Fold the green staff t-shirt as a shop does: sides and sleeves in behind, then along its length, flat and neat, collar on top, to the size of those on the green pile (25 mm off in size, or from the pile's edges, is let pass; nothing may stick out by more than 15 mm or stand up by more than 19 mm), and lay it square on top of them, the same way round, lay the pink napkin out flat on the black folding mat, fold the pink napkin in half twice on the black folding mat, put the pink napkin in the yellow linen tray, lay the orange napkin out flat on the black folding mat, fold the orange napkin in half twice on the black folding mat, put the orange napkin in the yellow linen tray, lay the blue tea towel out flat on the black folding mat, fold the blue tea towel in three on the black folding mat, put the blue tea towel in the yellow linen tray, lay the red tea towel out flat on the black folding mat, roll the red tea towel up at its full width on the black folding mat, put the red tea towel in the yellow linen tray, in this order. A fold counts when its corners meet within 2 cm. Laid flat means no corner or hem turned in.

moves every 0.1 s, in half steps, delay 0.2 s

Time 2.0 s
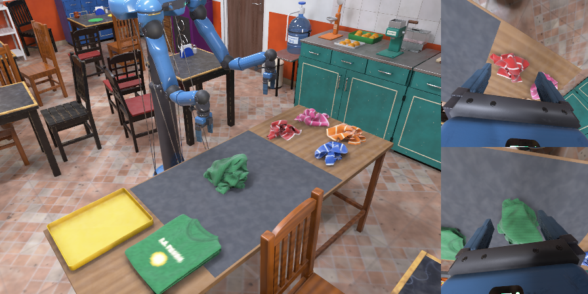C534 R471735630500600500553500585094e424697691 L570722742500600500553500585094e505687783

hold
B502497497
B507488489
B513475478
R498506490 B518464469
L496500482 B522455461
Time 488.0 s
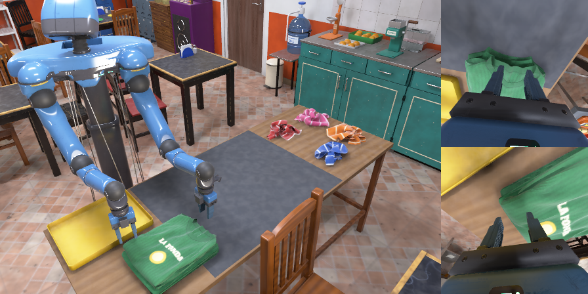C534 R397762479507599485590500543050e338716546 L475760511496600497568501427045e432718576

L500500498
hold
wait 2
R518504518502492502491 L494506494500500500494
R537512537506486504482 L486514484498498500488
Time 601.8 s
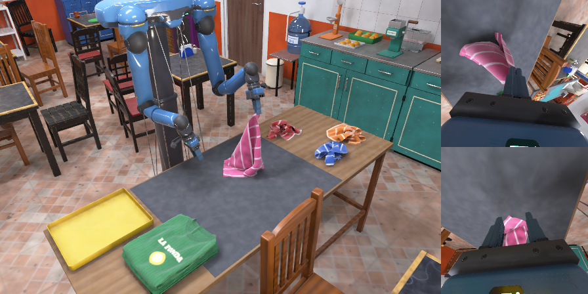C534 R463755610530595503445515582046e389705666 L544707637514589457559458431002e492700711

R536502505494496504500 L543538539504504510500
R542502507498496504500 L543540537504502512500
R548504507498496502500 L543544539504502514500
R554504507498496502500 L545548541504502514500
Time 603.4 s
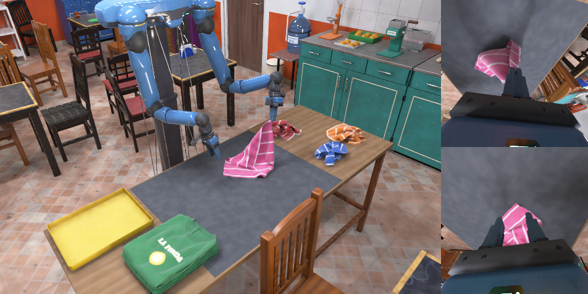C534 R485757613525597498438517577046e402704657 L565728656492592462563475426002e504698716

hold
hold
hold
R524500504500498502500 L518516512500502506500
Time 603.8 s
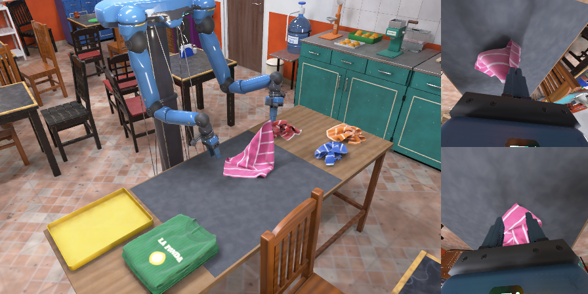C534 R485757613525597498438517577046e402704657 L565728656492592462563475426002e504698716

R546502507498496502500 L532530525502502512500
R556504509 L538536529502502512500
R558506511 L538536529500502508500
R558506509 L536534531500500506500
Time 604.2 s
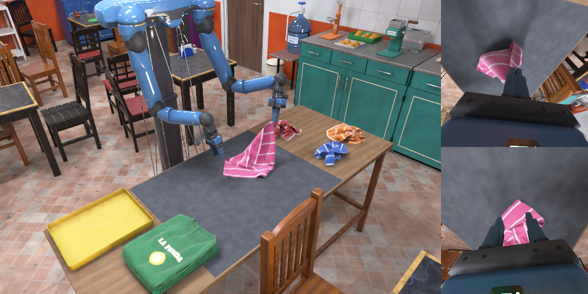C534 R491757614524597498437517576046e406703655 L569732659487592463563479425002e507697716

R556504509 L534530531500500506500
R550504509 L528526526500500506500
R544506509 L524522522500500506500
R532504507 L518516516500502506500
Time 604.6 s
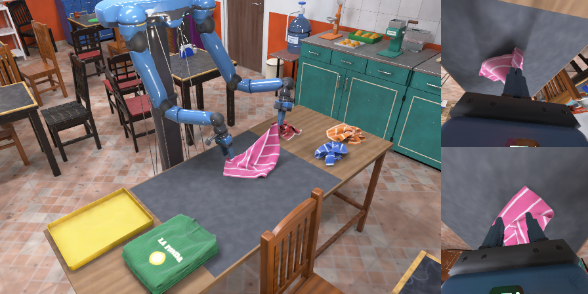C534 R504759616524597498437517576046e416701652 L577740666481591463564482425002e514694717

R520502504 L510510510500502506500
R510500502 L504504506502500504500
hold
hold
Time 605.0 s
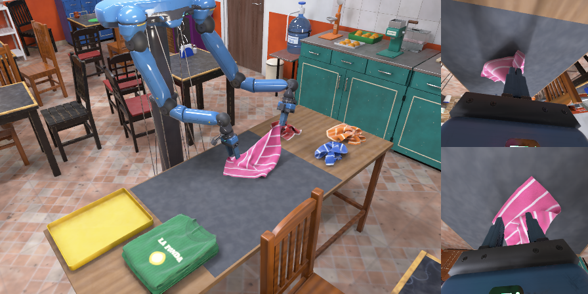C534 R511760617524597498437517576046e423698650 L581744669476590463564485424002e519691717

hold
hold
hold
L500500500
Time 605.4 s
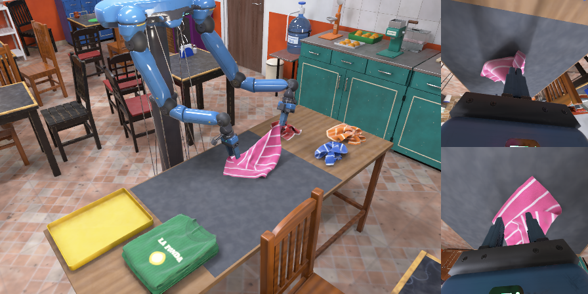C534 R511760617524597498437517576046e423698650 L581743669476590463564486424002e519691717

hold
hold
hold
hold
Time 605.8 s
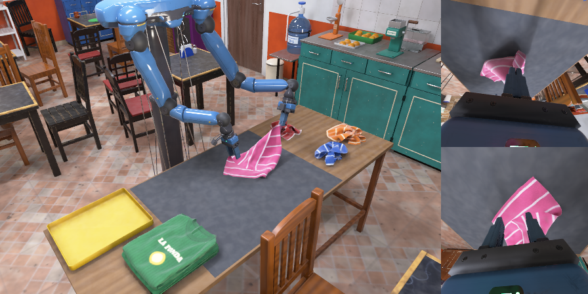C534 R511760617524597498437517576046e423698650 L581743669476590463564486424002e519691717

hold
hold
hold
hold
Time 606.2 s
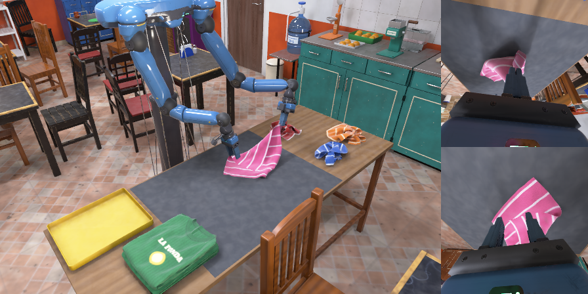C534 R511760617524597498437517576046e423698650 L581743669476590463564486424002e519691717

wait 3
R512502506500488502500 L502502500496498490500
R528506512500478502500 L502506500492496478500
R548510519500476502500 L500508504492496474500
R560514525500476504500 L500508504492496474500
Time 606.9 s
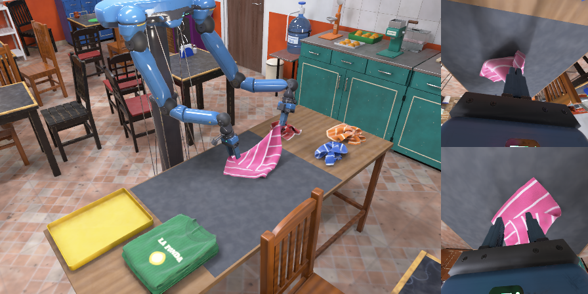C534 R512760618524597499434517573046e424698650 L581743669479590462564483425002e518692718

R564514525500476504500 L502510502490496476500
R562512525500476502503 L502510502490494476500
R548510519500476502500 L502506502492494474500
R534506515500476502500 L500504500492496476500
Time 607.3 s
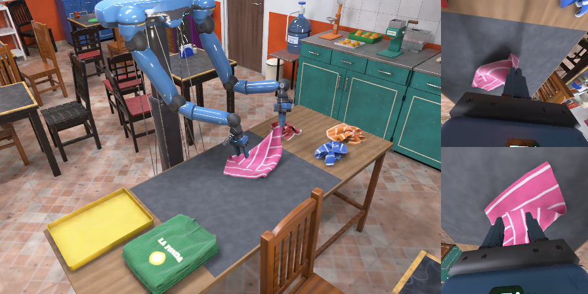C534 R524763623521598503421515560046e438691647 L581745669498590456561466429002e507698722

R516502506500486502500 L500500500496498486500
R504498502500496500503
R500498500500500500495
hold
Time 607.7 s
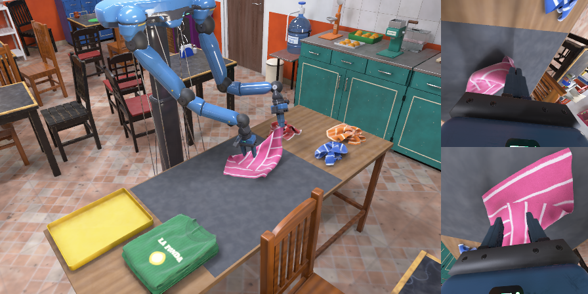C534 R532765626518598506412513547049e449682645 L582746669514587452557453432002e498701725

hold
hold
hold
hold
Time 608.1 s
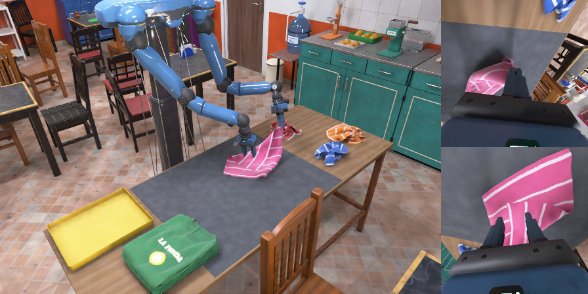C534 R532765626518598506412513546044e449682645 L582746669514587452557453432002e498701725

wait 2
Re494514502 Le498508500
hold
R500498500e490526504 Le500518500
Re490532504 Le500524500
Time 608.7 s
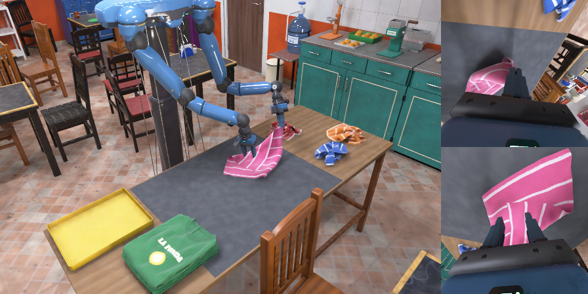C534 R532765626518598506412513547044e448683645 L582746669514587452557453432002e498702725

R498500500500500500500e490538504 Le502528500
R500498500e492536504 Le502526498
Re492538502 L500498500e504532498
Re494542502 Le506534498
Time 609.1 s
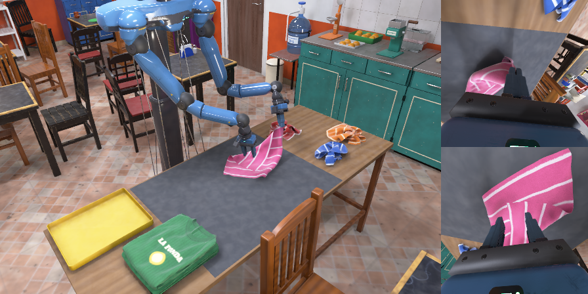C534 R532765626519598506413514546044e446690646 L582746669514587452557453432002e499706724

Re494544502 Le506536498
Re496544502 L500498500498500500500e508538498
Re498544500 Le508538498
Re498542500 Le510538496
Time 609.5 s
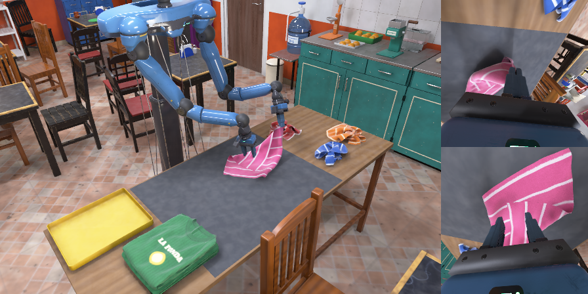C534 R532765626519598506413514547044e445699646 L582746669514587452557453432002e500714724

Re500540500 Le512536496
Re502540500 Le512536494
Re502540500 Le514536494
Re504538500 Le516536494
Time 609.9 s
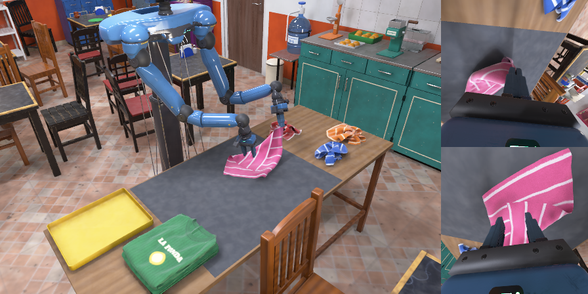C534 R532765626519598506413514546044e445708647 L582746670514586451557453433002e502722723

Re504538498 Le516534494
Re504534498 Le514532494
Re504530498 Le514526494
R500500500e504524498 Le512522496
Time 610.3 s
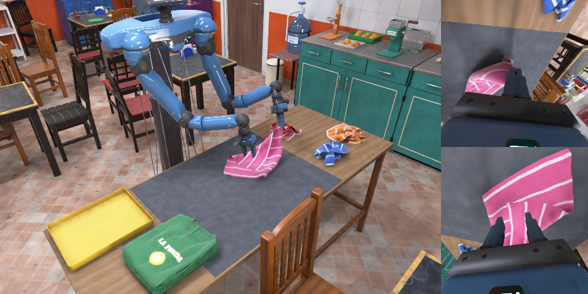C534 R532765626519598506413514547044e445717646 L582746669514586451557453433002e505730722

Re504520498 Le510520496
Re504518500 L500500500e508516496
L500502500e506512498
Le504508498
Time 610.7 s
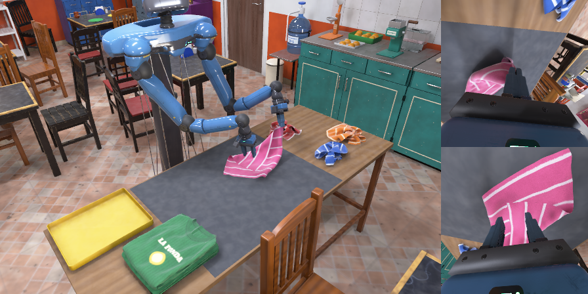C534 R532765626519598506413514547044e446723646 L582746669514586451557453433002e508736721

hold
hold
R500504500
R504518502502500504500
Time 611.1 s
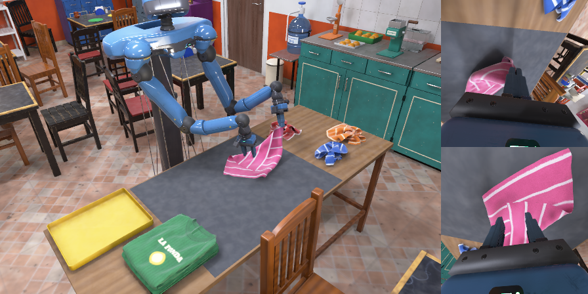C534 R532765626518598506413514547044e447725646 L582746669514586451557453433002e509738721

R510534504504500508500
R520554506506500510500
R526568506506500510505
R520566508504498510500
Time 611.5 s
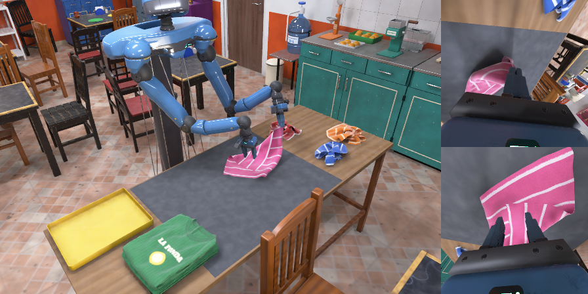C534 R533768626515598508412510547044e449723645 L582746669514586451557453433002e509738721

R514554506504498510500
R506540502502500506496
R500528500
R498522500
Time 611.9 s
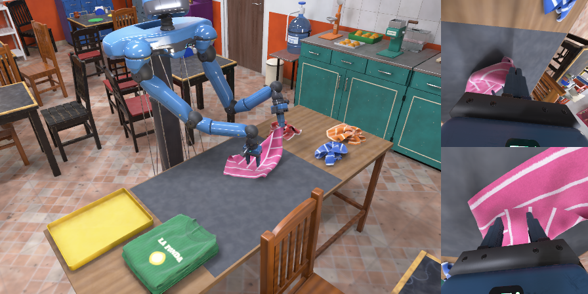C534 R538783627507599512411501546049e457714644 L582747669514586451557453433002e509738721

R500520500
R500518500
R500514500
R500508500
